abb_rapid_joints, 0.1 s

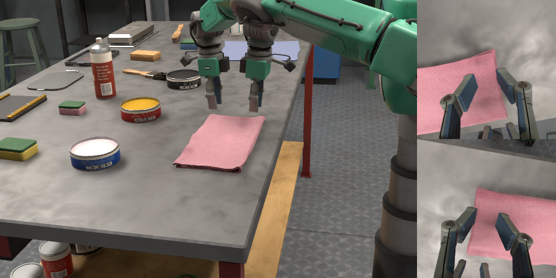R joints 138 2 34 118 -53 -32 74, 414 -109 54, 8 0 -100, 5 100 0, 29. L joints 109 -20 51 53 -43 -70 -126, 528 -116 53, -6 0 -100, -5 -100 0, 29. Torso joints 312. Base. Camera 161 1193 533, 26 -88 -40, -96 -27 -5
T_ROB_R: MoveAbsJ [138.3,2.0,33.8,118.4,-53.1,-32.4,74.4], vmax, fine, tool0;
T_ROB_R: g_MoveTo 28.8;
T_ROB_L: MoveAbsJ [109.0,-19.6,50.7,53.1,-42.7,-70.5,-126.2], vmax, fine, tool0;
T_ROB_L: g_MoveTo 29.1;
Set_torso [312.2];
Set_base [0.0,0.0,0.0];

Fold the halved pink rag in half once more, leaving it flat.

T_ROB_R: MoveAbsJ [136.9,0.0,32.2,118.3,-54.1,-29.7,75.6], vmax, fine, tool0;
T_ROB_L: MoveAbsJ [107.2,-20.1,49.7,52.2,-43.1,-69.4,-126.4], vmax, fine, tool0;
Set_base [0.1,0.0,0.0];
